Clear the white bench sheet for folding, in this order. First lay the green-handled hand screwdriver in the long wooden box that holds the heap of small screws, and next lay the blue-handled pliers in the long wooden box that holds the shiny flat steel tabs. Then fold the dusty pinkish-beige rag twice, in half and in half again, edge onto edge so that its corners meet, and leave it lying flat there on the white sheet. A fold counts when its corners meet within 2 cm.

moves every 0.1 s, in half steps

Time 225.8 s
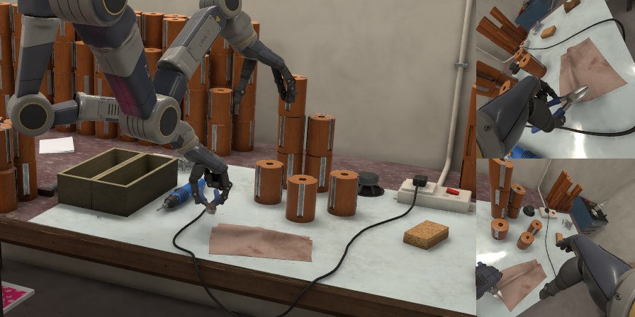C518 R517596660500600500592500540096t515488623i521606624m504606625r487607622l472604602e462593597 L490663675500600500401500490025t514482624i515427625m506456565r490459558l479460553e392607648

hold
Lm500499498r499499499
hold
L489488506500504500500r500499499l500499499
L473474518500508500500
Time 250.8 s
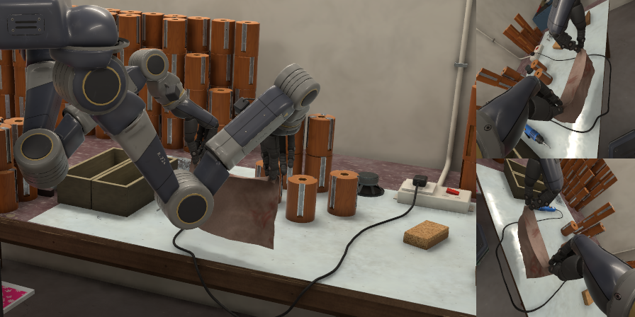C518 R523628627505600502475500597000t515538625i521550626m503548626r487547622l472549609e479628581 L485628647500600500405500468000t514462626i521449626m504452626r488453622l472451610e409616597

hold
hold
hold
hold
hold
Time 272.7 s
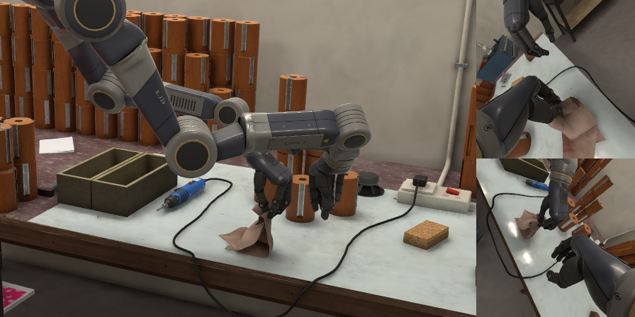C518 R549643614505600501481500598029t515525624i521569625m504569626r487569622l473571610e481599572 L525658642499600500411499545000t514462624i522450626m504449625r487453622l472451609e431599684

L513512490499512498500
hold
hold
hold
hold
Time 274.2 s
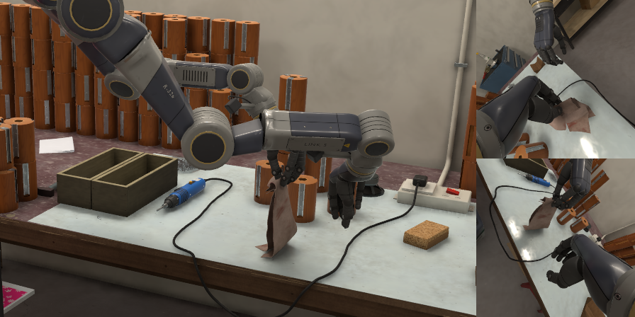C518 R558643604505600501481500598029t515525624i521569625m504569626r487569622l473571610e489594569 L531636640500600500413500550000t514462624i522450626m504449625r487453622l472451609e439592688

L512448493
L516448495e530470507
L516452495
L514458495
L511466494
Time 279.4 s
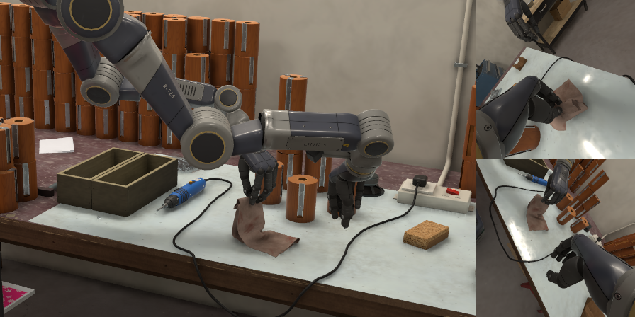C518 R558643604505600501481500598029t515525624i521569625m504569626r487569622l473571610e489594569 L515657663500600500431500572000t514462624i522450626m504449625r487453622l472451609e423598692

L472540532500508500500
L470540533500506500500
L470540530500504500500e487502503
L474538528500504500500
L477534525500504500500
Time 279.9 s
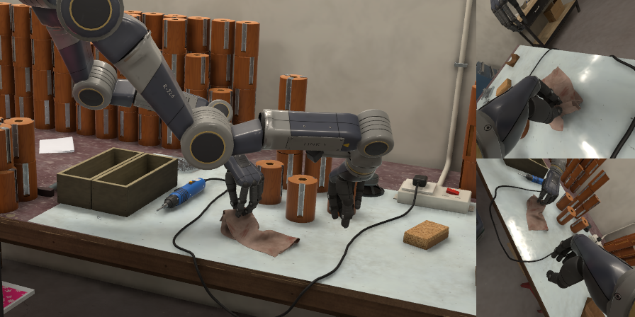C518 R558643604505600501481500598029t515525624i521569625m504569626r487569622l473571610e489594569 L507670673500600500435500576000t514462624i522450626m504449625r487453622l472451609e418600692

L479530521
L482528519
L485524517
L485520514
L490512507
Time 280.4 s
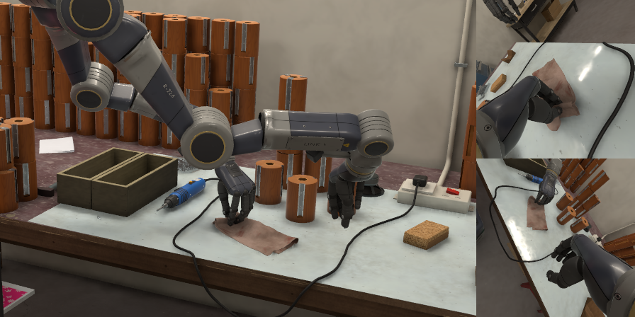C518 R558643604505600501481500598029t515525624i521569625m504569626r487569622l473571610e489594569 L503677678500600500436500577000t514462624i522450626m504449625r487453622l472451609e417601691

hold
hold
hold
L496504501t501495499i499503499m500499500r500498501l499498500
L494504502t501505500i500492501m500490501r500491501l498490501
L492504503t501515500i500481500m500484500r500481501l498477501
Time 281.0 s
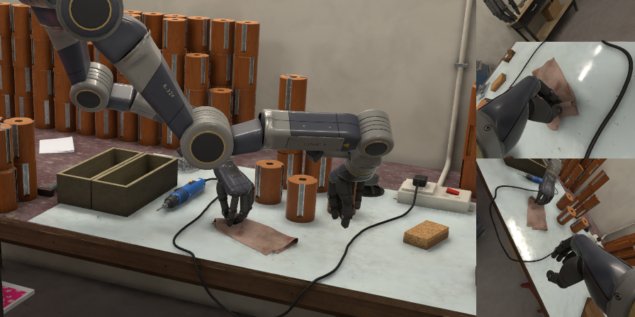C518 R558643604505600501481500598029t515525624i521569625m504569626r487569622l473571610e489594569 L503677679500600500436500577000t514461624i521448626m504447625r487451622l471449610e417601691

L492504503t501520500i500477500m500482500r499473501l500477500
L491502505t501520500i499480499m500485500r500480500
L492502503t500515500i499483499m500490501r501489499l501492499
L492502503t500511500i499488498m500495500l501496499
L494502505i500492499m500497500
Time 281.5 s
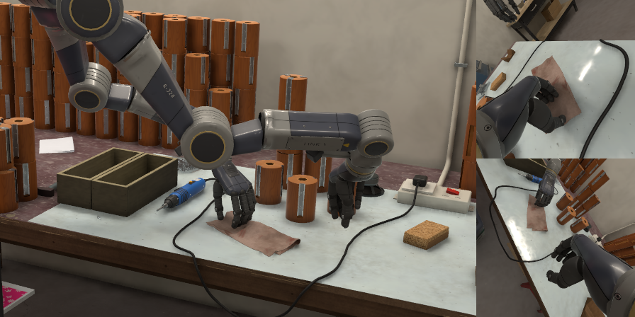C518 R558643604505600501481500598029t515525624i521569625m504569626r487569622l473571610e489594569 L501678680500600500436500577041t515482624i520424625m504428625r487425622l471425610e416601691

L494502505i500501500
L492502506t500495500i501501501m500500501r500504500l501502500
L491502505t500489500i500504501m500502500
L492502503
L492502503t501492500l500501500
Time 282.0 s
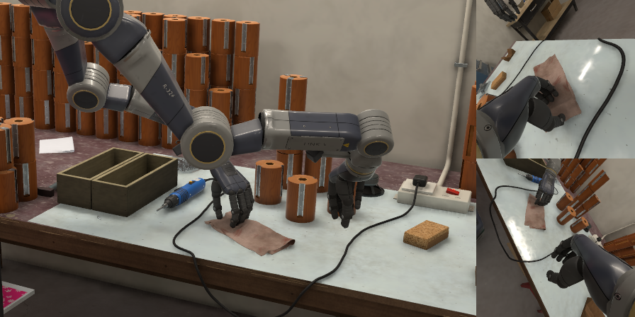C518 R558643604505600501481500598029t515525624i521569625m504569626r487569622l473571610e489594569 L500678682500600500436500577037t515477624i521422625m504428625r488428622l473426609e415601691

L492502503t501495500i500502500m500501500l500502500
L494502502t500498500m500502500r500502500
Ll500503500
Lt500501500r500502500
L497500500r500502500l500502500
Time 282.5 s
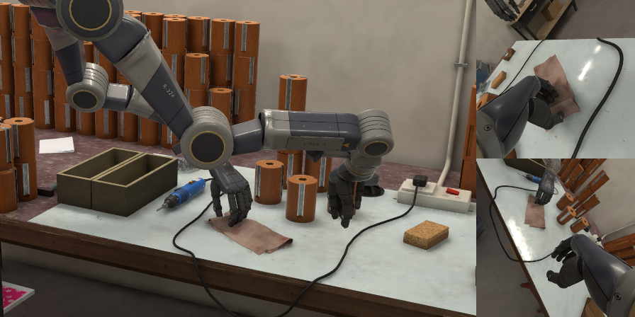C518 R558643604505600501481500598029t515525624i521569625m504569626r487569622l473571610e489594569 L499678683500600500436500577031t515473623i521424625m504430625r488431622l473429609e414601691

L497486500t500502501
L497470500t500503501
L496450501t500507501i500502501m500495501r500493500l500494500
L494440502e484494515
L494444502e488492517
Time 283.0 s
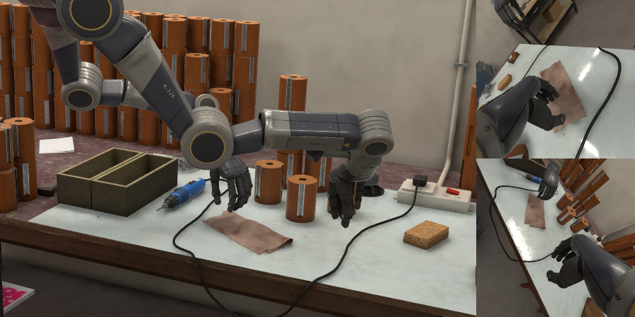C518 R558643604505600501481500598029t515525624i521569625m504569626r487569622l473571610e489594569 L499667683500600500436500577039t515480624i521425626m504426626r488426622l472424609e411601693

L495456504m500499500
L497474502
hold
hold
hold
R481506515500502500500t500502500i500499500m500499500r500499500l500499500
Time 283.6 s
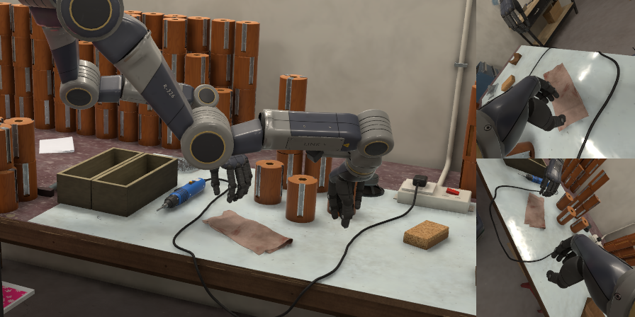C518 R558643604505600501481500598029t515525624i521569625m504569626r487569622l473571610e489594569 L498662684500600500436500577040t515481625i521426626m504426625r488425622l472424609e409600694

R463514534500504500500t501506499i500497499m500498499
R445522550500506500500t500501500i500499500m500499500
R435526563502510499500t500505499i500498499m500498499
R428530568503510500500t500499500i500501500m500500501
R428532568503510500500t500504500i500499500m500499500
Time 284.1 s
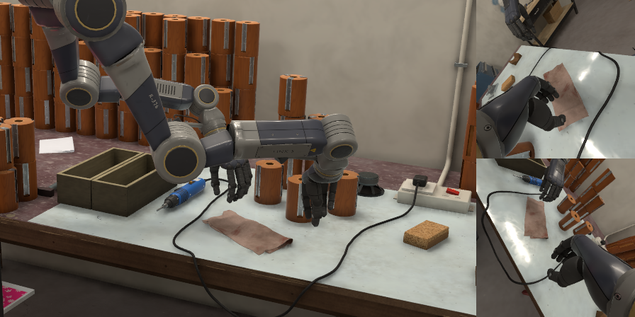C518 R544650619505600502488499599022t515529623i521566624m504567625r487568622l473570610e475603572 L498662684500600500436500577040t515481625i521426626m504426625r488425622l472424609e409600694

R428532568503510500500t500497501i500501501m500501500
R428532568502510499500
R430536564502508499500
R437540559503508500500
R449548549503506500500m500499500
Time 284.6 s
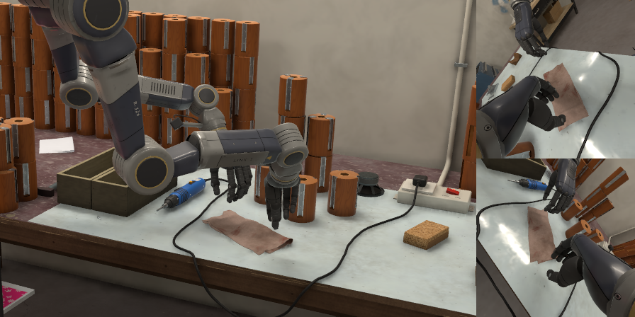C518 R525660637505600502497498600026t515527624i521568625m504568625r487568622l473570610e460609572 L498662684500600500436500577040t515481625i521426626m504426625r488425622l472424609e409600694

R464556538
R477552525500502500500
R485538514
R492520506
hold
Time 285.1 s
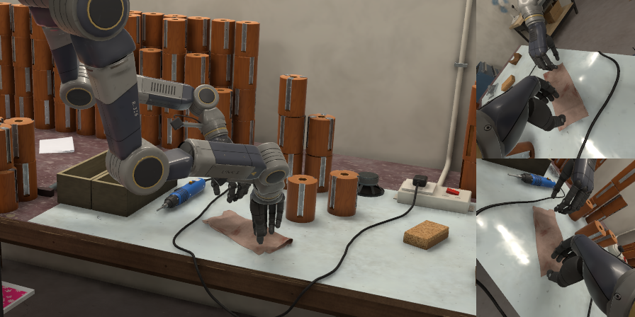C518 R519671644505600502499498600026t515527624i521568625m504567625r487568622l473570610e459609573 L498662684500600500436500577040t515481625i521426626m504426625r488425622l472424609e409600694

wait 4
R500498497
hold
R500498497
hold
hold
hold
R499514498
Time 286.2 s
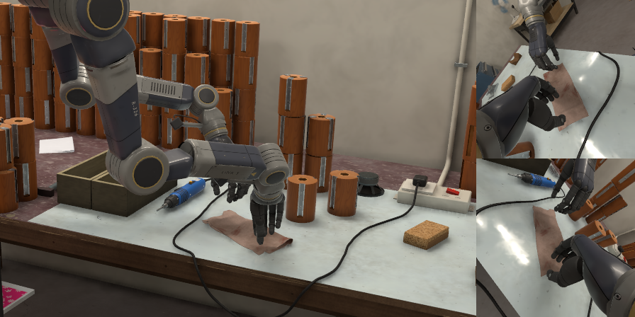C518 R520671644505600502499498600026t515527624i521568625m504567625r487568622l473570610e459609573 L498662684500600500436500577040t515481625i521426626m504426625r488425622l472424609e409600694

R499528498
R499530498
R499526498
R499516498
hold
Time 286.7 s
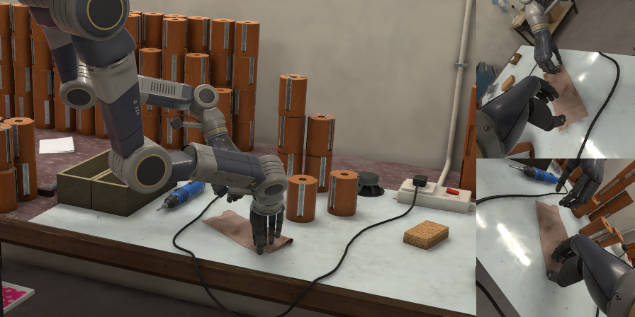C518 R520678644505600503499497600025t515527624i521567625m504567625r487568622l473570610e460609573 L498662684500600500436500577040t515481625i521426626m504426625r488425622l472424609e409600694

hold
hold
Rt500505500i500496500m500496500r500494500l500495500
R497504500
R497506502i500496500m500496500r500494500l500495500
R495506504t500504500i500496500m500495500r500494500l500494500
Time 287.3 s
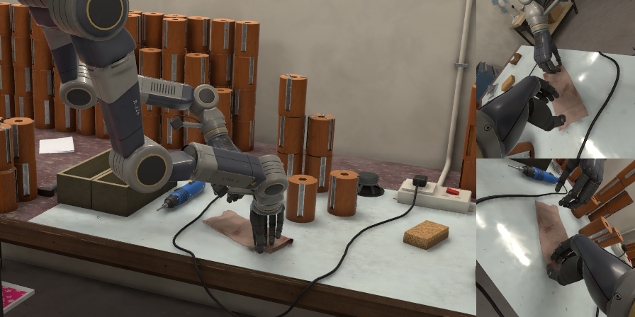C518 R520678645505600503499497600017t515531624i521563625m504563625r487562622l473565610e460609574 L498662684500600500436500577040t515481625i521426626m504426625r488425622l472424609e409600694

R495504504t500504500i500496500r500494500l500494500
Rt500504500i500496500m500495500r500494500l500494500
R497506502t500504500i500496500m500495500r500494500l500494500
R497504502t500504500i500496500m500495500r500494500l500494500
R496504501t500504500m500495500r500494499l500494500
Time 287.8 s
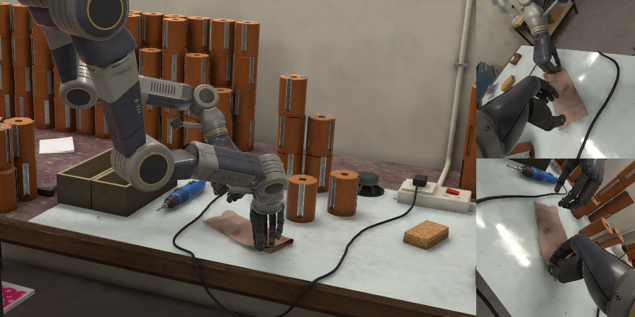C518 R520678646505600503499497600005t515536624i521556625m504556625r487553622l472556610e461608575 L498662684500600500436500577040t515481625i521426626m504426625r488425622l472424609e409600694

R497506502t500504500i500497500m500495500r500494499l500494499
R497506502t500505500i500497501m500495500l500495499
R496504501t500505500i500497501m500495500
R496506501t501506500i500496501m500494500
Rt501507499i500495499
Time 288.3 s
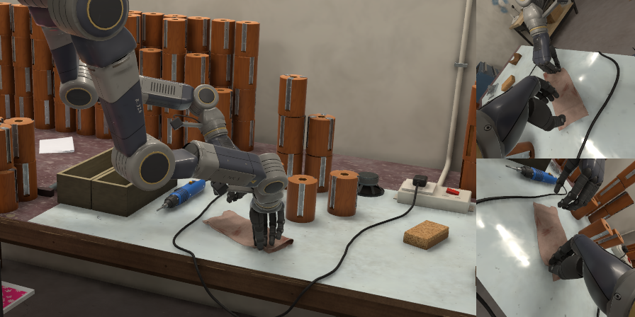C518 R520677647505600503499497600000t514538626i521552626m504550626r487547621l472549609e461608575 L498662684500600500436500577040t515481625i521426626m504426625r488425622l472424609e409600694

Rt501507498i500497499m500498499
R498504497t501513496i500494498m500496498
R500490497t501514496
R504472499
R512462503m501496498
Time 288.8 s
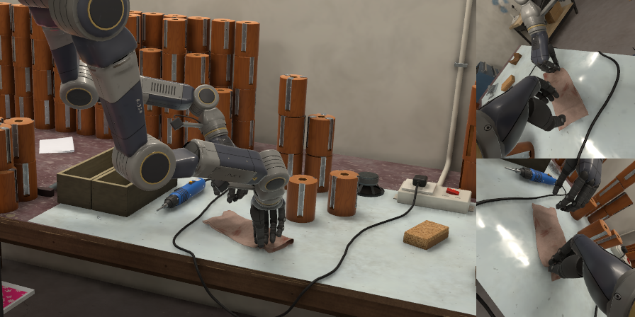C518 R520676647505600502499498600000t514539626i522550625m503549627r487547621l472549609e461608575 L498662684500600500436500577040t515481625i521426626m504426625r488425622l472424609e409600694

R519464508
R526472510
R527482512
R516490508
hold
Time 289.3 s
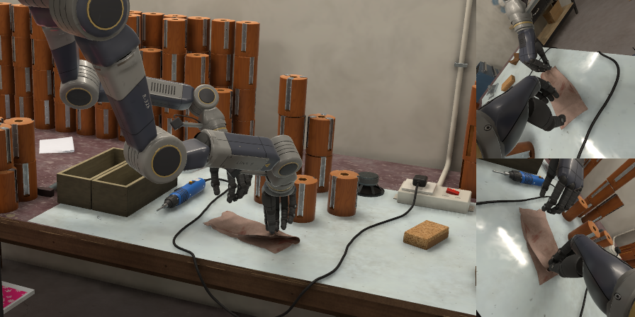C518 R526669650505600502499498600000t515541625i522549625m504550627r487547621l472549609e466605578 L498662684500600500436500577040t515481625i521426626m504426625r488425622l472424609e409600694

Rt501511497
hold
hold
hold
hold
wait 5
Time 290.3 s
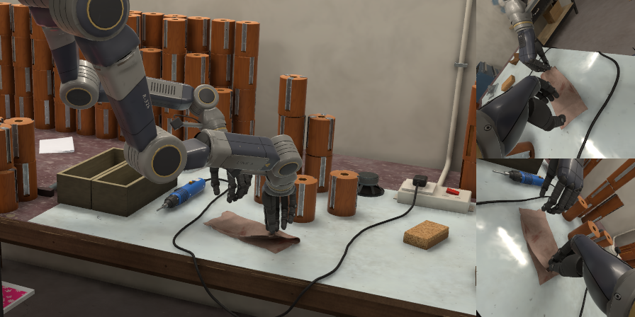C518 R526669650505600502499498600000t514542625i522550625m504550627r487547621l472549609e466605578 L498662684500600500436500577040t515481625i521426626m504426625r488425622l472424609e409600694

hold
Ri499495498m500496498
hold
Rt501501499i499500500m500500499r500502500
Rm501502499r500503500l500504500
Ri500501500
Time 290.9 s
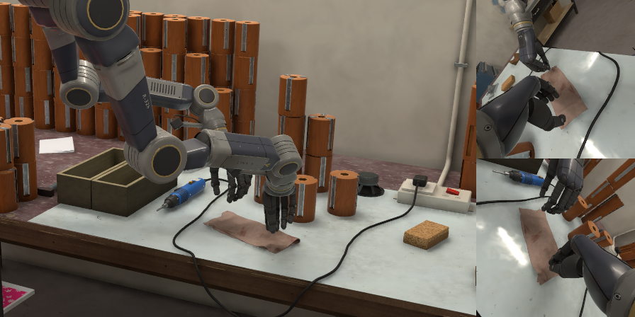C518 R526669650505600502499498600000t514541625i521551626m504550625r487549621l472551609e466605578 L498662684500600500436500577040t515481625i521426626m504426625r488425622l472424609e409600694

hold
Rt502504499i500499499
hold
hold
hold
Rt501504499i500501500
hold
hold
Ri501502500
hold
Rt501503499
hold
hold
hold
hold
Rt501503499
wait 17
Ri500503501
hold
Rt501503499
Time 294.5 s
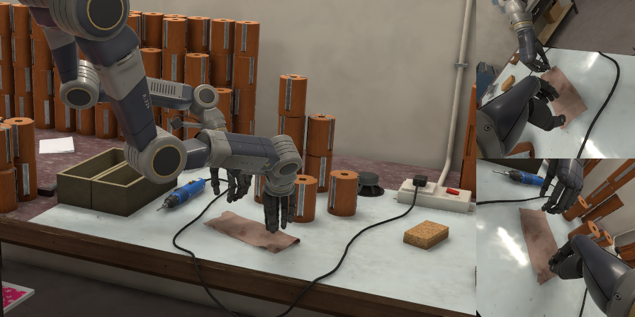C518 R526669650505600502499498600000t513541625i522550626m504551625r487550621l472553609e466605578 L498662684500600500436500577040t515481625i521426626m504426625r488425622l472424609e409600694

Rt501503499i500501500m500499500
Rt501504499
hold
Rt501503499
hold
Rt501502499
Rt501503499i501502500
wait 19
Rt501504499
Ri500502500
hold
hold
Rt501503499
hold
hold
Rt501504499
hold
hold
hold
Rt501503499
Ri500503501
hold
Ri501502500
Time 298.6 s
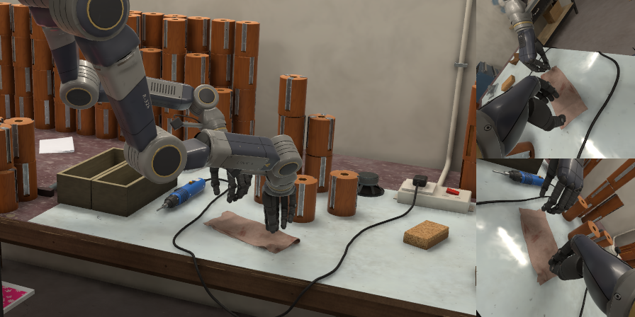C518 R526669650505600502499498600000t513541624i522550626m504550625r487550621l472553609e466605578 L498662684500600500436500577040t515481625i521426626m504426625r488425622l472424609e409600694

Rt501504499
hold
Ri500502500
Rt501503499
hold
hold
hold
Rt501504499
hold
hold
hold
hold
hold
hold
Rt500503499
hold
hold
hold
hold
hold
hold
hold
hold
Rt501504499
hold
hold
Rt501503499
hold
hold
Rt501504499
hold
hold
hold
Rt501503499
hold
hold
hold
Rt501504499
hold
hold
hold
Rt501503499
hold
hold
hold
Rt501504499
hold
hold
hold
hold
hold
hold
hold
hold
Rt501503499
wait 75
Rt501504499
hold
hold
hold
hold
hold
hold
hold
Rt500503499
hold
hold
hold
hold
hold
hold
hold
Rt501504499
hold
hold
Rt501503499
hold
hold
Rt501504499
hold
hold
hold
Rt501503499
hold
hold
hold
Rt501504499
hold
hold
hold
Rt501503499
hold
hold
hold
Rt501504499
hold
hold
hold
Rt501503499
hold
hold
hold
Rt501504499i500502500
hold
hold
hold
Rt501503499
hold
hold
Rt501504499
hold
hold
Ri501502500
Rt501503499
hold
hold
hold
hold
hold
hold
hold
hold
hold
hold
hold
Rt501504498
hold
Rt501504499i500502500
Rt501505499
R500502503500494500500t501503499i501504500m500501499r500502501l500501501 L499484498
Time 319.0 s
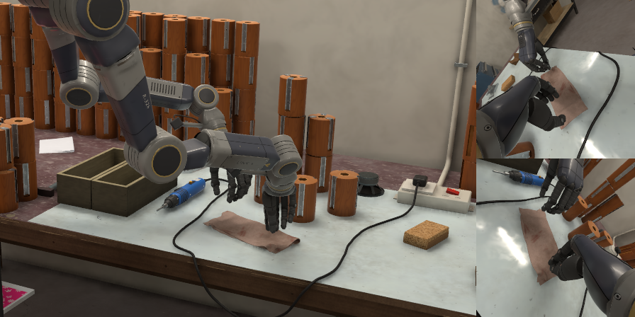C518 R526669650505600502498498600000t513541624i522549625m504550625r487550621l472553609e466605578 L498662684500600500436500577040t515481625i521426626m504426625r488425622l472424609e409600694

R497506510500484500500t501497500i501511502m500506500r500507501l500506501 L499462498
R495508516502478499500t500490500i501510500m500509500r500511500l500508500 L495438504
R495512519502474499500t500488500i500514500m500511500r500510500l500509500 L491422512
R496512521500470500500t500491500i500512500l500507500 L481420527
R496512521500470500500t501496500i499507500 L469426544e479480529
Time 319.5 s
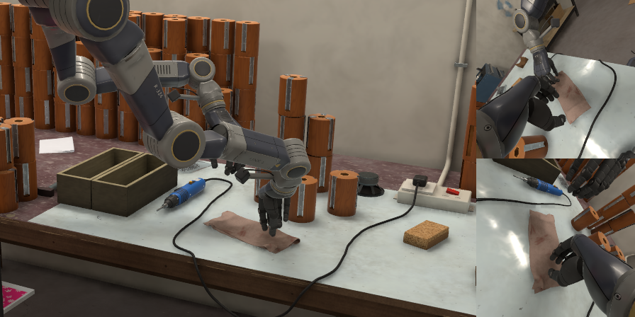C518 R526672656504600504474498597018t513530624i522564626m504562625r487562622l472564609e474600584 L495644688500600500436500577040t515481625i521426626m504426625r488425622l473423609e407599698

R495516519500476500500 L459436562e476478531
R494520512500484500500t501501500i499499499 L452446569e474480528
R496518505501490502500 L451452571
R497518500i500499500 L452454569
R498510497t501501501i500499500 L461462558
